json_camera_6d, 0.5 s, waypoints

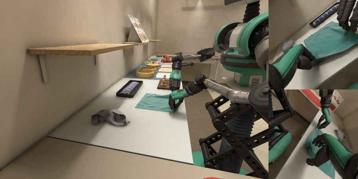R 298 0 1034, 0 95 32, -26 31 -92, 61, tips 15 9 124, 21 85 125, 4 84 125, -13 85 122, -27 87 109. L 235 101 857, -4 88 48, 91 23 -33, 0, tips 15 -39 125, 20 -50 125, 4 -48 126, -13 -47 122, -28 -48 109. Base. Camera 406, 0 -94 -33
{"right": {"position": [0.298, 0.000, 1.034], "rotation": [0.966, 0.085, -0.242, -0.257, 0.311, -0.915], "gripper": 0.061, "thumb": [0.015, 0.009, 0.124], "index": [0.021, 0.085, 0.125], "middle": [0.004, 0.084, 0.125], "ring": [-0.013, 0.085, 0.122], "little": [-0.027, 0.087, 0.109]}, "left": {"position": [0.235, 0.101, 0.857], "rotation": [0.401, -0.425, 0.812, 0.915, 0.228, -0.333], "gripper": 0.000, "thumb": [0.015, -0.039, 0.125], "index": [0.020, -0.050, 0.125], "middle": [0.004, -0.048, 0.126], "ring": [-0.013, -0.047, 0.122], "little": [-0.028, -0.048, 0.109]}, "base": [0.000, 0.000, 0.000]}

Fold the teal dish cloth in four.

{"right": {"position": [0.298, 0.000, 1.034], "rotation": [0.966, 0.086, -0.242, -0.257, 0.311, -0.915], "gripper": 0.060, "thumb": [0.015, 0.008, 0.124], "index": [0.021, 0.085, 0.125], "middle": [0.004, 0.085, 0.125], "ring": [-0.013, 0.085, 0.122], "little": [-0.028, 0.086, 0.110]}, "left": {"position": [0.235, 0.101, 0.857], "rotation": [0.402, -0.434, 0.806, 0.915, 0.232, -0.331], "gripper": 0.054, "thumb": [0.015, -0.011, 0.124], "index": [0.021, -0.082, 0.125], "middle": [0.004, -0.081, 0.125], "ring": [-0.012, -0.081, 0.122], "little": [-0.028, -0.081, 0.110]}, "base": [0.000, 0.000, 0.000]}
